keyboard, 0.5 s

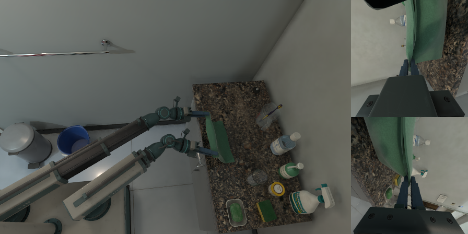R 265 1025 313, 96 25 -15, 26 -97 3, 6. L 237 1025 525, 96 24 13, -24 97 -3, 6. Camera 2075, 7 90 44, 100 -7 0

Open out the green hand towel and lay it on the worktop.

R> r50 s1 x1 L> r50 x2
